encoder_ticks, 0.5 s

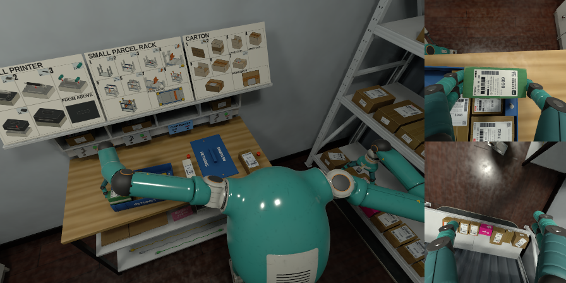R joints -42 64 66 130 -91 93 158, 199 -520 71, 0 0 -100, 87 50 0, 126, tips 0 -75 146, 12 74 147, -12 74 147. L joints 83 119 -85 77 -72 96 72, 238 686 115, -45 -2 -89, -11 99 4, 95, tips 0 57 145, 12 -55 147, -12 -55 147. Torso joints 387. Base. Camera -365 265 1084, 67 -5 -74, -11 -99 -3
1569,2775,2801,3526,1015,3106,3842,126,0,-75,146,12,74,147,-12,74,147,2990,3399,1077,2923,1230,3141,2871,95,0,57,145,12,-55,147,-12,-55,147,387,0,0,2048

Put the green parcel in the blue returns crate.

1569,2774,2801,3526,1015,3106,3842,126,0,-75,146,12,74,147,-12,74,147,2980,3391,1066,2923,1236,3120,2872,80,0,26,144,12,-30,146,-12,-29,146,387,0,0,2048
